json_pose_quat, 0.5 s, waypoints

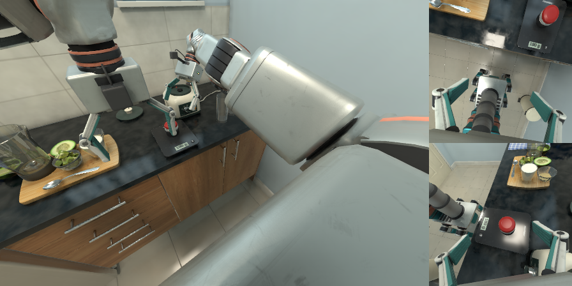R 675 -222 158, -24 60 -76, 92 38 0, 144. L 417 -35 233, 0 0 -100, 0 -100 0, 144. Camera 114 -45 485, 59 -39 -70, -55 -83 0
{"right": {"position": [0.675, -0.222, 0.158], "rotation": [0.285, -0.522, -0.781, -0.192], "gripper": 0.144}, "left": {"position": [0.417, -0.035, 0.233], "rotation": [0.001, 1.000, 0.001, -0.001], "gripper": 0.144}}

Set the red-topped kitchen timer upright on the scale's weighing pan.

{"done": true}
